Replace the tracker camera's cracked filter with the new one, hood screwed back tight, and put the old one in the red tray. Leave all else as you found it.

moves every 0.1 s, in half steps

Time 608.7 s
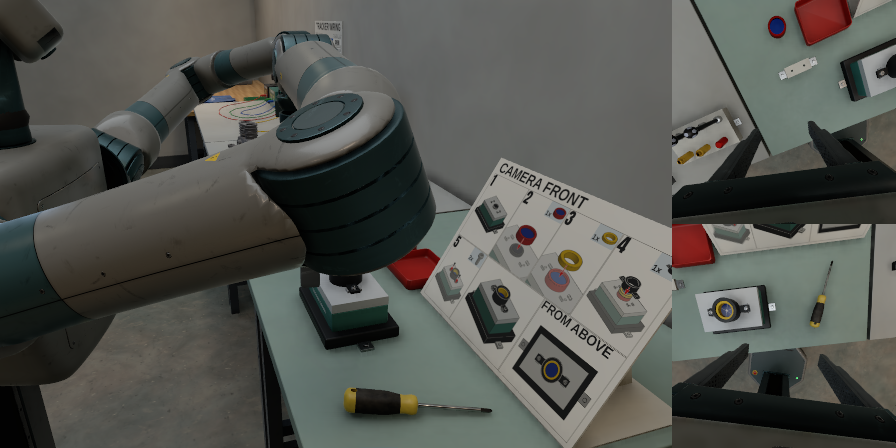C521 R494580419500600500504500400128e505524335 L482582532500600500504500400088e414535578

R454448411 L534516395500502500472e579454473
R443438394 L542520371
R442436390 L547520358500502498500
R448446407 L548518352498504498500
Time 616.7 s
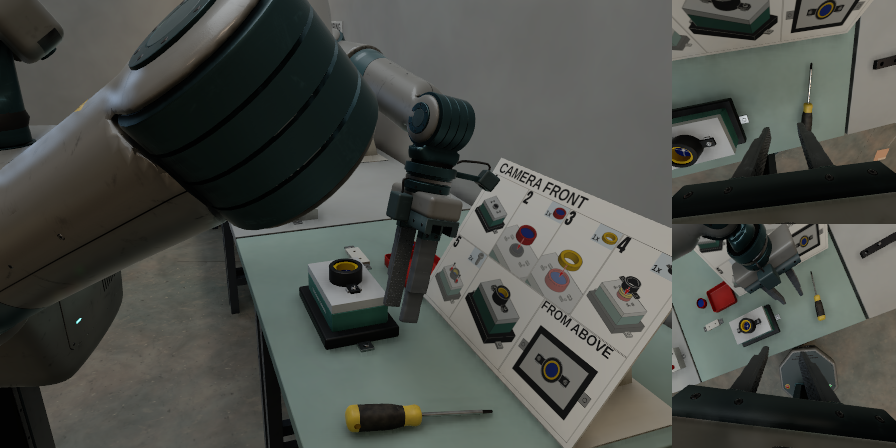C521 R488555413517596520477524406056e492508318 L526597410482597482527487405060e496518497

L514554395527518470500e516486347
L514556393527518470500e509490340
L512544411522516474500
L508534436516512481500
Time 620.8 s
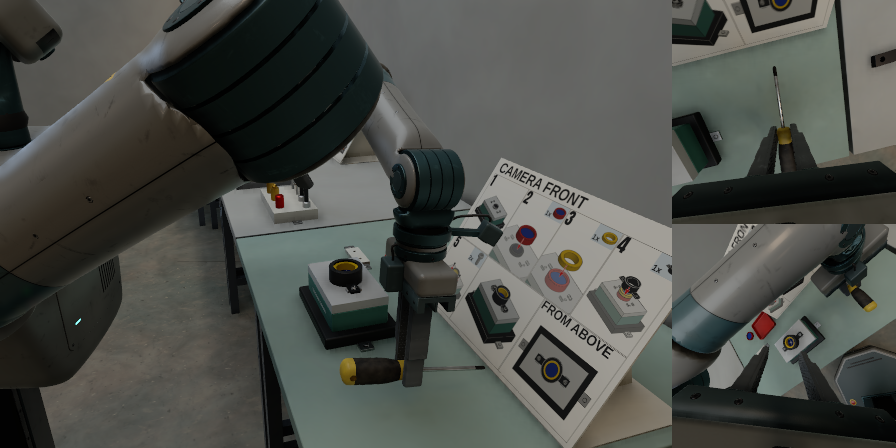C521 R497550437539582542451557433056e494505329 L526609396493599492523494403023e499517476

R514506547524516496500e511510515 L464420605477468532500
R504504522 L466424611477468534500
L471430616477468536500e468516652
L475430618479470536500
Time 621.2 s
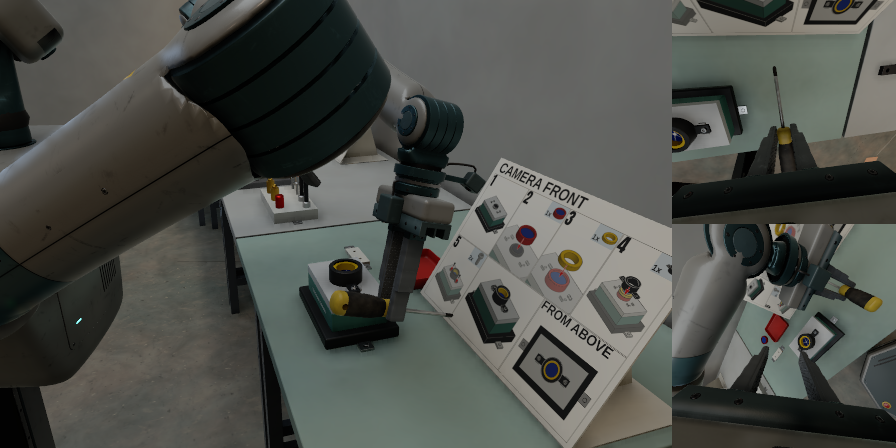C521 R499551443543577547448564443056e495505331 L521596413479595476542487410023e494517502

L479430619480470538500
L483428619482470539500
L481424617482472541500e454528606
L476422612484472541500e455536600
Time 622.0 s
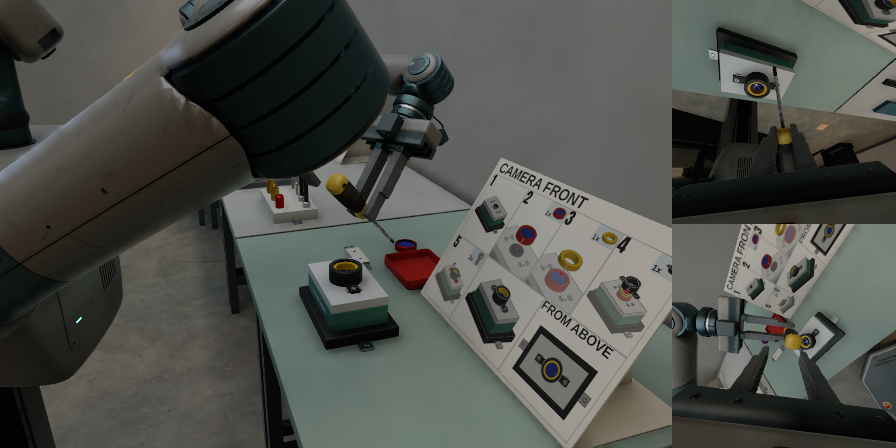C521 R499551444543577547448564443056e495506331 L512573449454573449572496430023e479528540

L472480526497494516500e486524527
L485490509
hold
hold
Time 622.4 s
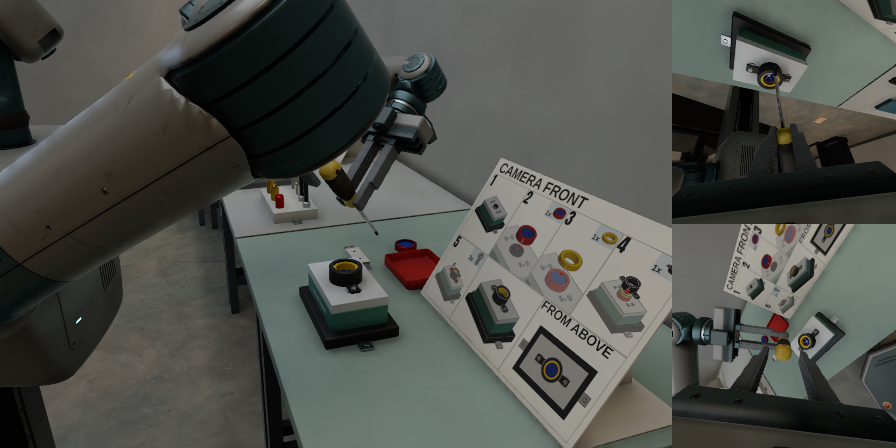C521 R499551444543577547448564443056e495506331 L508570453451569447573500432023e477530544

hold
hold
hold
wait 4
R499498494 L498498496
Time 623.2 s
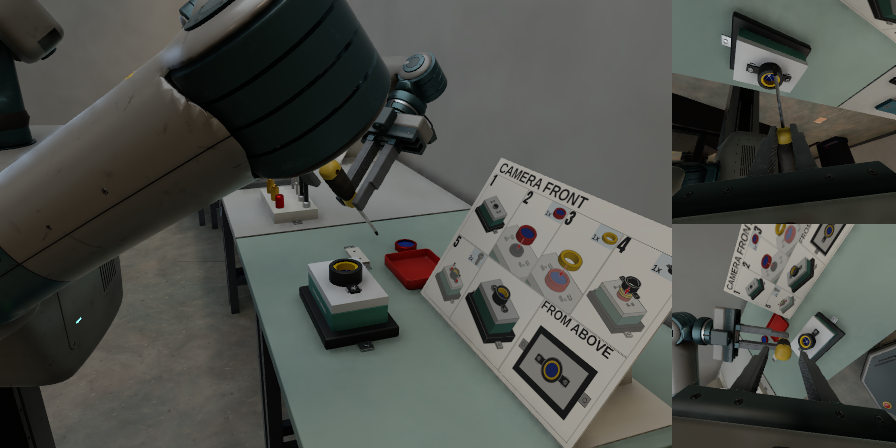C521 R499551444543577547448564443056e495506331 L508570453451569447573500432023e476530544

R499498492 L497498494
hold
hold
hold
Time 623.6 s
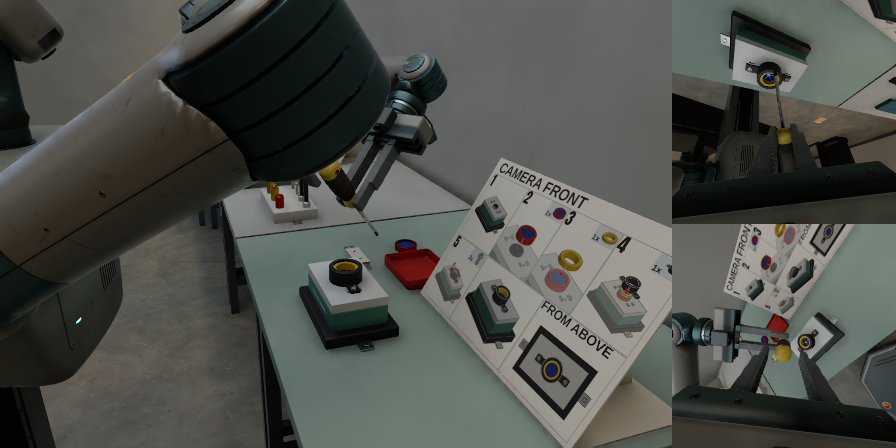C521 R500551443543577547448564443056e495506330 L508571452451569447573500432023e477530543

hold
R498500500493488491500
R500502500484472480500
R502506502469446465500
R504508504458426454500
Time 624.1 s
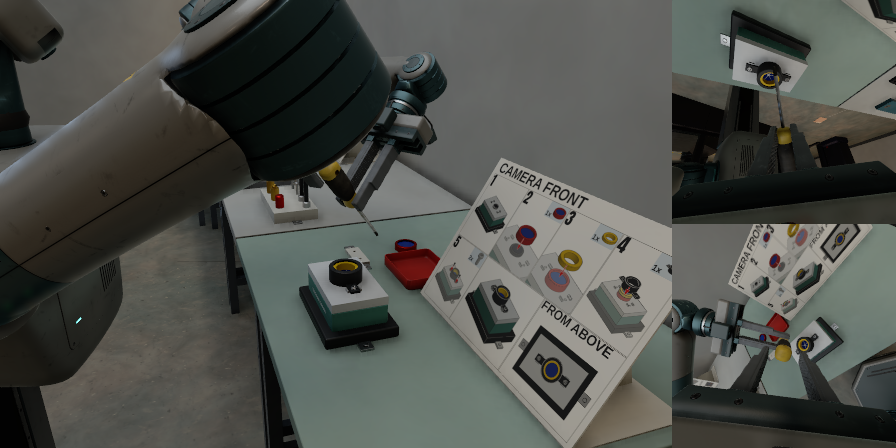C521 R500552443543577547462563432056e495506331 L508571452451569447573500432023e477530543

R505508507449412445500
R505510507447406441500e503504506
R505512507445404439500
R507514509449408443500
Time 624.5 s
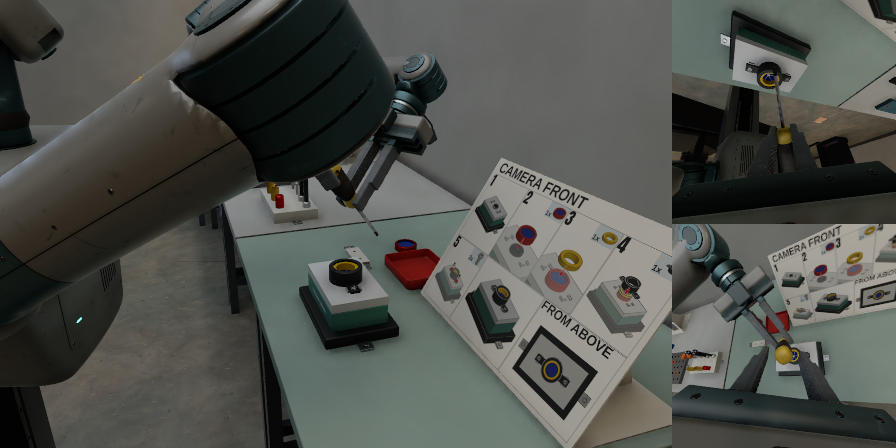C521 R501554444544577547514546412056e495506332 L508571452451569447573500432023e477530543

R513526515458426452500
R522538524469446467500
R528550529482470480500
R529550531
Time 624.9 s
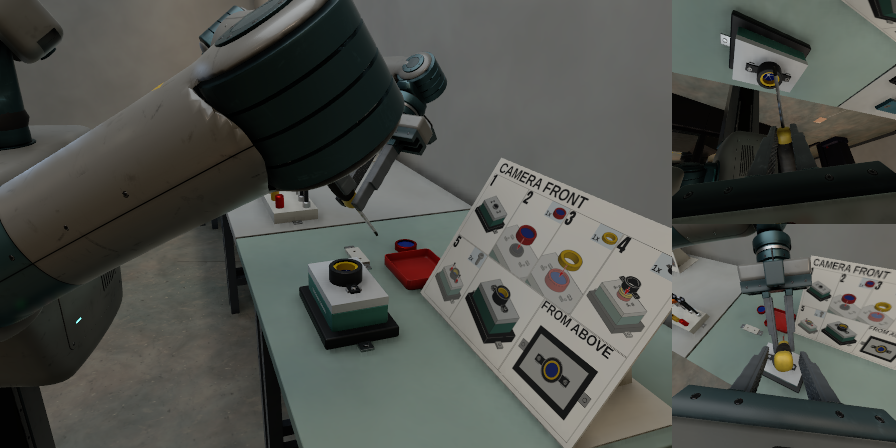C521 R505560448544577547559514421056e498509335 L508571452451569447573500432023e477530543

R522540524
R513528515
R505512507
hold
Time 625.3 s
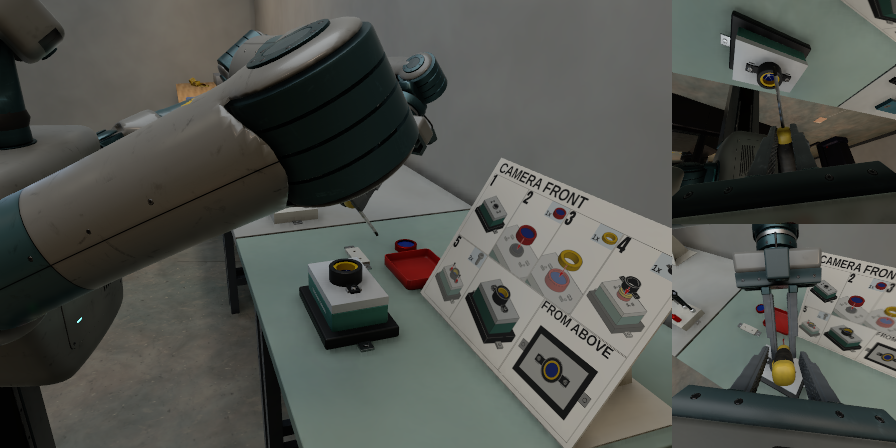C521 R508565452544577547561513422056e501513339 L508571452451569447573500432023e477530543

hold
hold
R498498498500500500460
R498498498500500500460
R496498498500500500460
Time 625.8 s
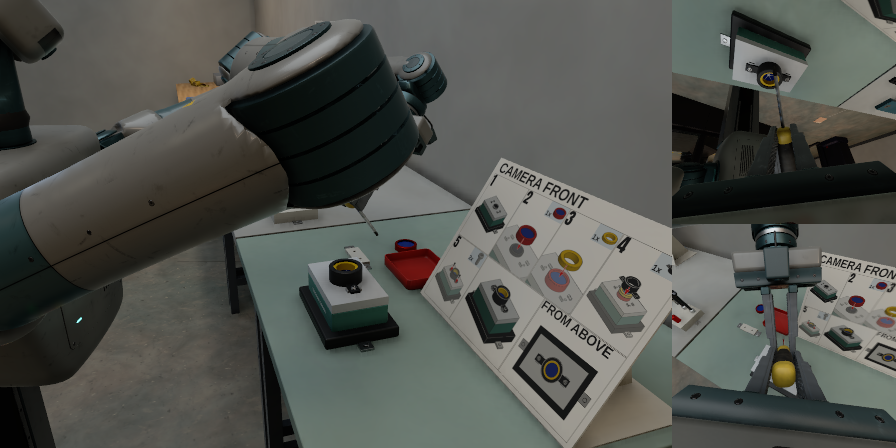C521 R508566452544577547561513422033e501513339 L508571452451569447573500432023e477530543

R498498498500500500490 L498498498
R498498498500500500490
R498498498500500500490
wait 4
L498498498500500500532
hold
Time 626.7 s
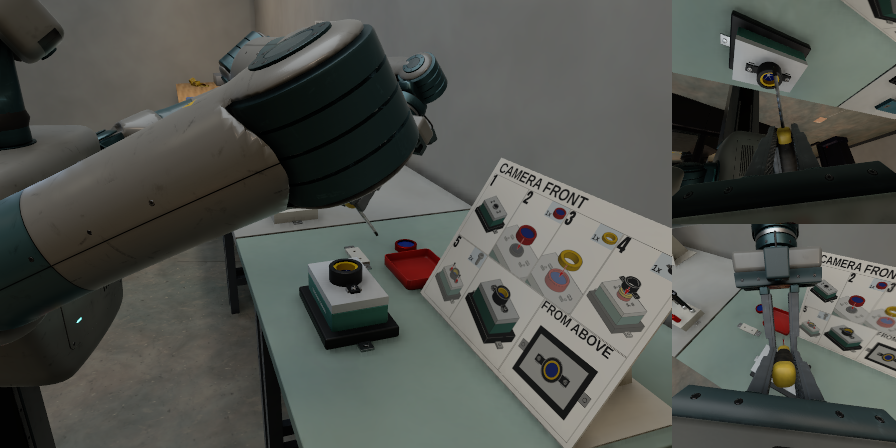C521 R508566452544577547561513421029e501513339 L508571452451568446573500432044e477530543

hold
hold
L500494502
L507484509
L516474522500502496500
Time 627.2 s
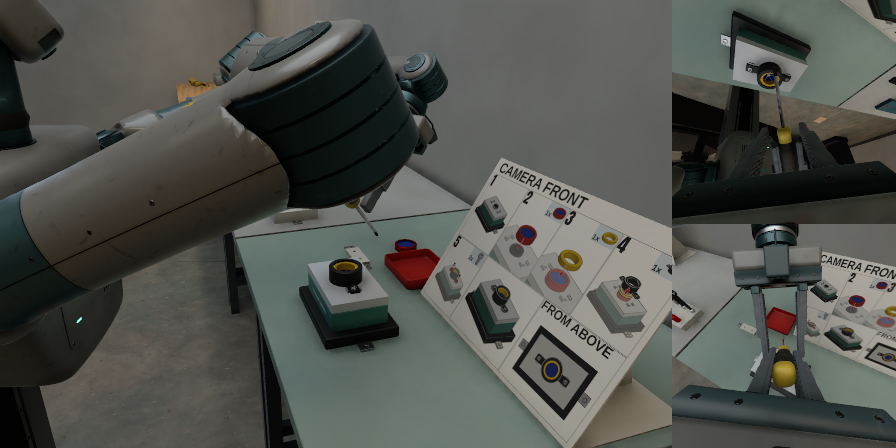C521 R508566452544577546561513421029e501513339 L509570453450568446573500432055e477530543

L529468539499508490500
R496496498504506504500 L535478559494524475500
R496494500509518513500 L539498580490542457500
R496490502518540528500e501496510 L537524596487562441500e491514513
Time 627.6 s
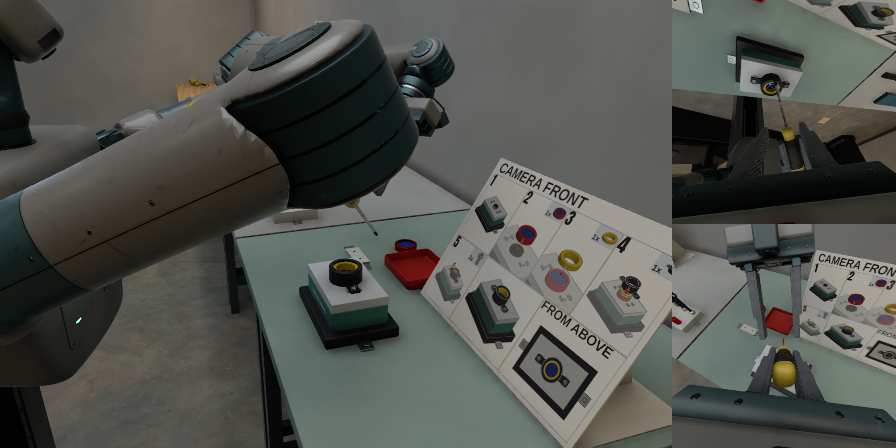C521 R508565452544577546559514421029e501514339 L513566460452571449568493427055e476530544

R495484506526568547500 L537544606488578429500
R493478507535592559500 L534556612491590425500
R493476509538608568500 L534560612493598425500
R493474511538616570500e497486536 L536560614496602431500e479532530
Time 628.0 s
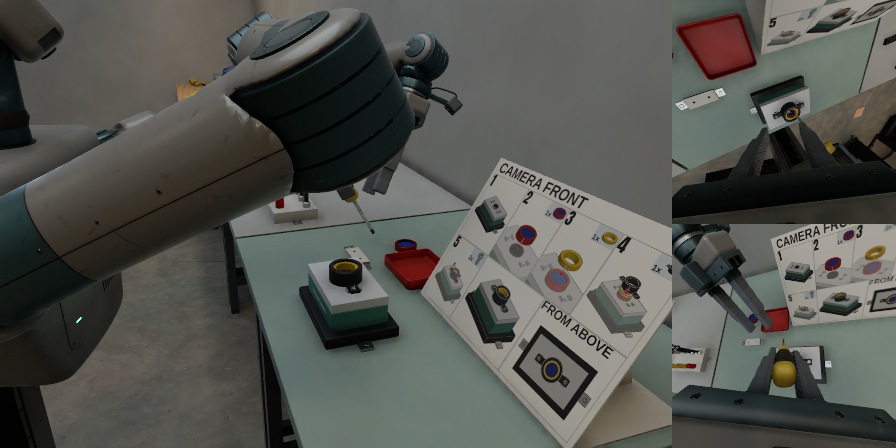C521 R507563453540582541509541409029e500512344 L521575480466586463514466407055e473534549

R495474512538620570500e492480539 L538560614502606436500e477528530
R493474511536624566500 L538558614507608440500e475528530
R493474513533626561500 L536556614511610445500e469528533
R493476515531628559500 L536554612515610451500e471528531
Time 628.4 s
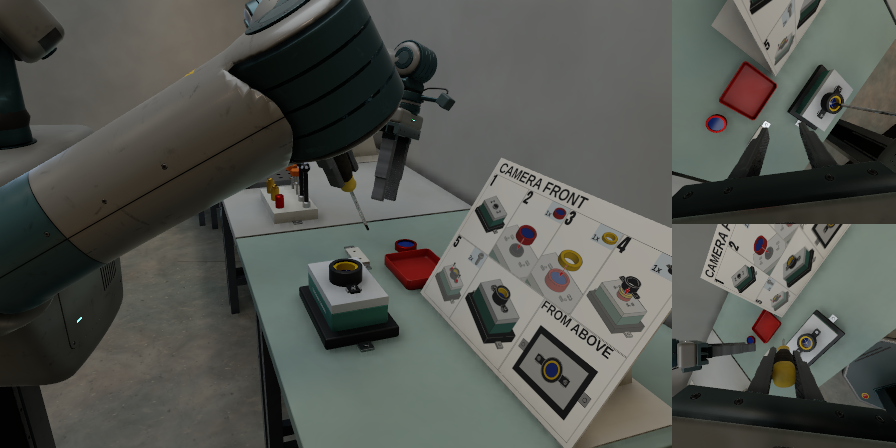C521 R507559456532589533434546440029e499507350 L527585499481596481447474419055e469539554

R492478517527630557500 L536552610518608457500e471526530
R492480517525634555500 L531544595519596466500
R492482517522636550500 L524534570518576474500
R494482518518638548500 L514520545514550483500
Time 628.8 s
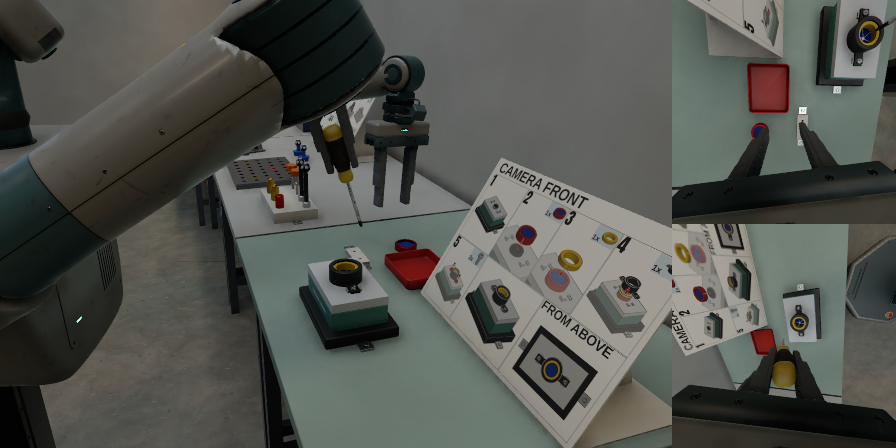C521 R506556459524594525403522512029e496502358 L533593516496600496409495459055e463543560

R492484519516638544500
R492488521512638541500e468466561 L501502508
R492490523511640537500e466466563 L500500500
R492496525507642535500e464468567
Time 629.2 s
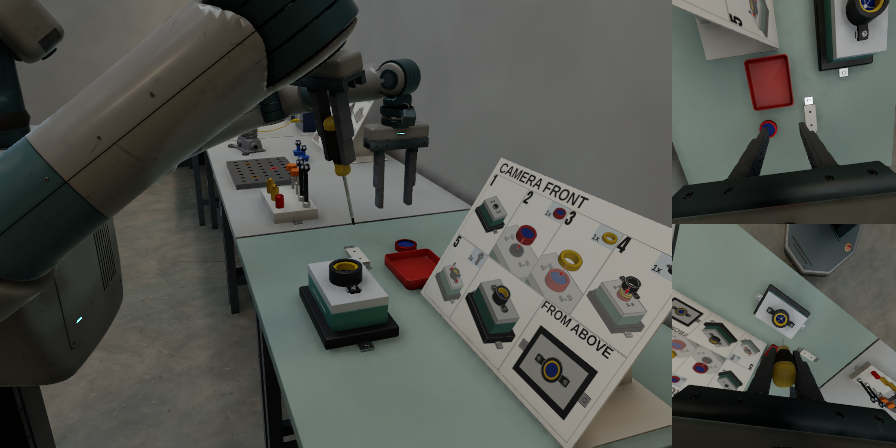C521 R505554463516598516439497579029e491496368 L534595519500600500405500470055e462544560

R492500525503642530500
R492506521501642528500
R494512518498644524500
R495516514496636520500
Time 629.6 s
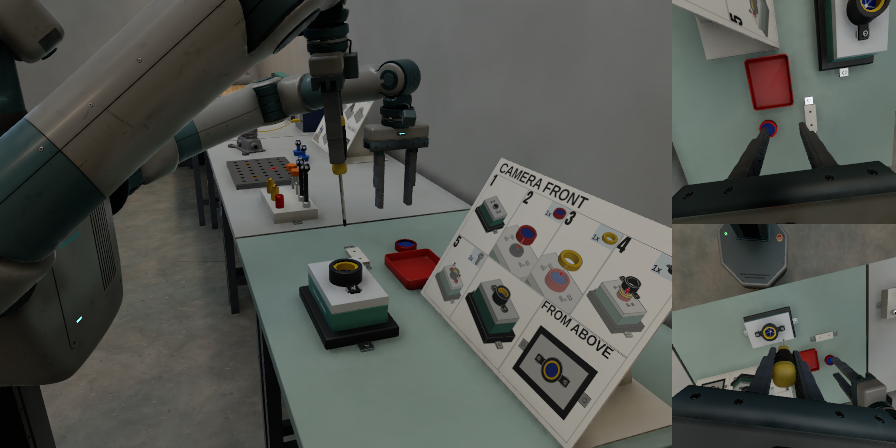C521 R504555467507599507518492598029e485492378 L534595519500600500405500470055e462544560

R493522509493620515500
R493526505493592511500
R494530501495560508500
R496532498498532504500
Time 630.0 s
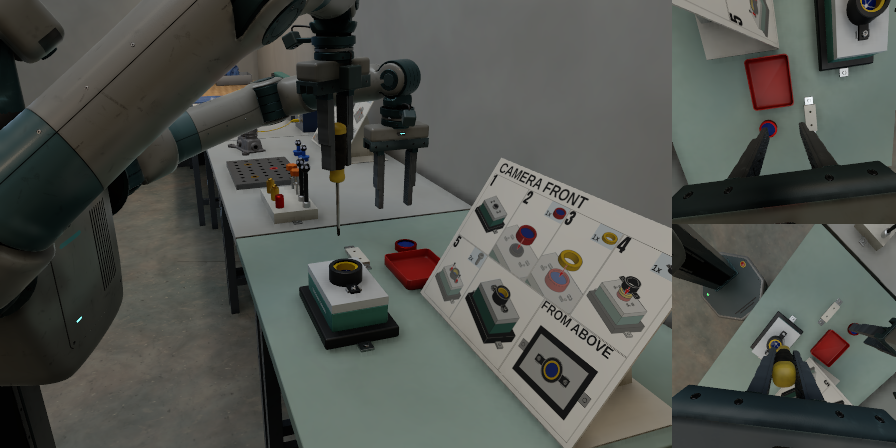C521 R504559469502600500567499574029e481491386 L534595519500600500405500470055e462544560

R498532496500514502500
R498528496
R498520498
R498512498
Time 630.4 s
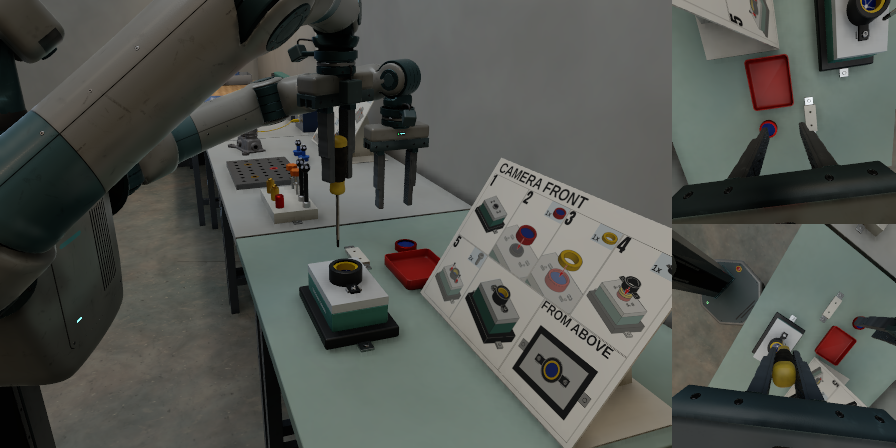C521 R504565469500600500574500567029e483492386 L534595519500600500405500470055e462544560

hold
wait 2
R496498498
hold
hold
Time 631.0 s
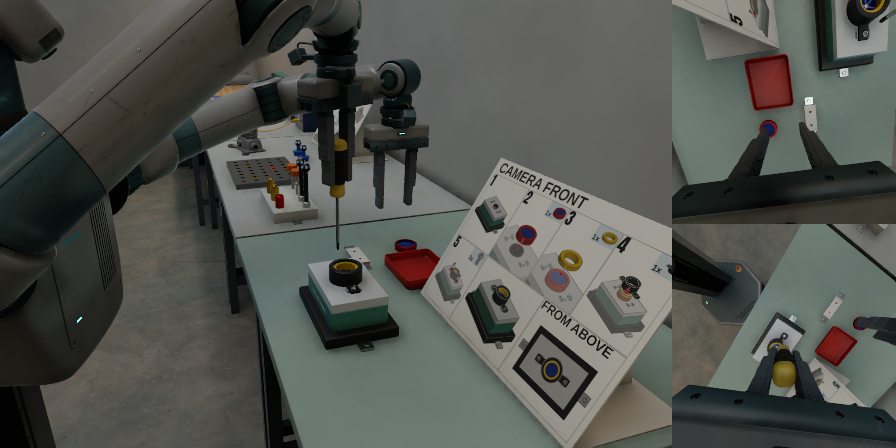C521 R504566469500600500574500567029e483492386 L534595519500600500405500470055e462544560

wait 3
R498508498
R500518500
R500530502
R500534502
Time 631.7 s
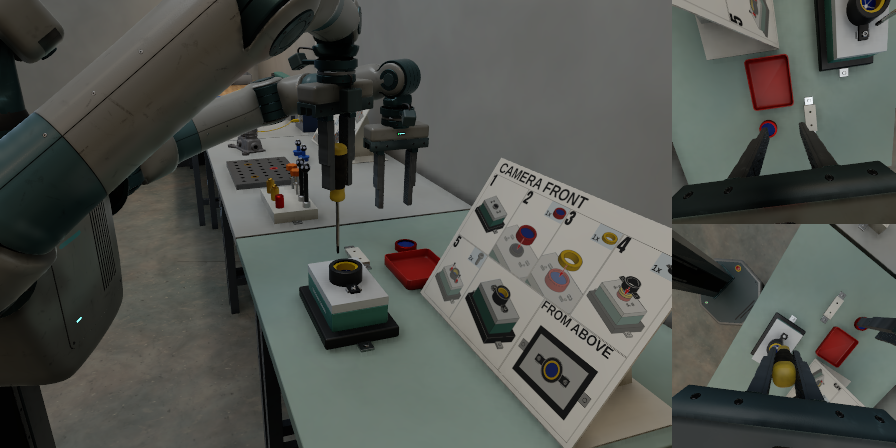C521 R504568469500600500574500567029e484493386 L534595519500600500405500470055e462544560

R500530502
R500522498
R498518498
R498516498502492500500
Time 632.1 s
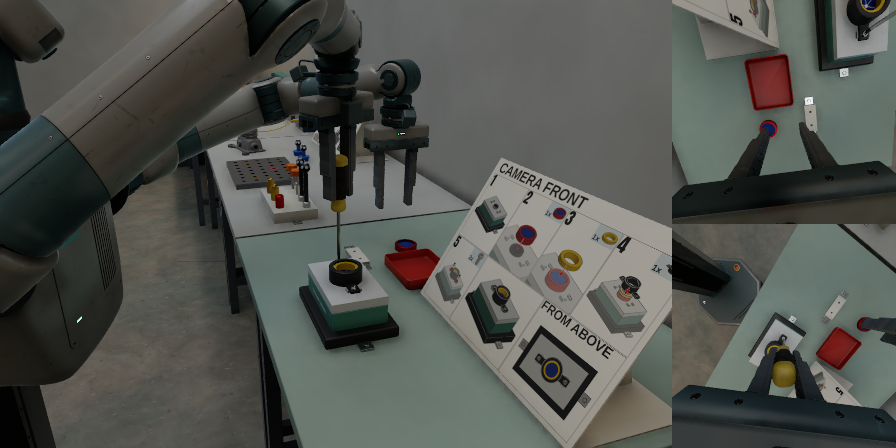C521 R504573469500600500574500567029e485495387 L534595519500600500405500470055e462544560

R496512498502452500500
R498506498500406500500
R498506498500368500500
R498506498500354500500
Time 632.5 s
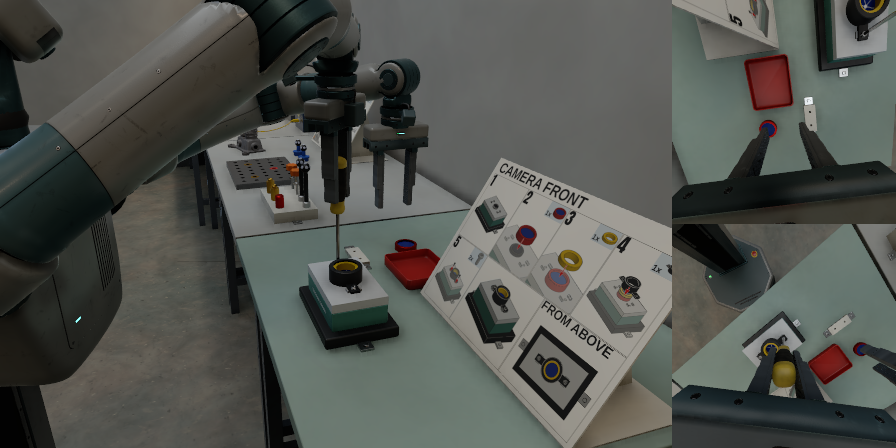C521 R504574469501600500550500587029e488499386 L534595519500600500405500470055e462544560

R498506496500348500500
R498506496502348500500
R500506496502346502500e532552497
R500504496500348502500
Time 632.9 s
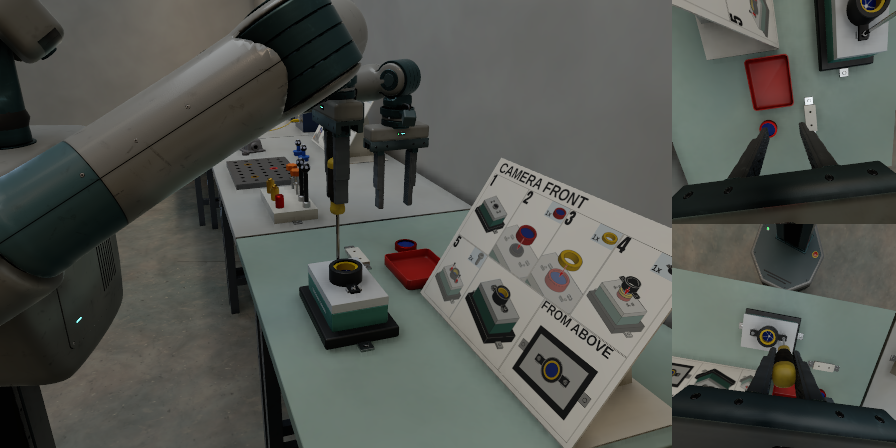C521 R504574469500600500457500590029e494507384 L534595519500600500405500470055e462544560

R500504498500346500500
R498504498500348500500
R498504496500348500500
R498504496500348500500
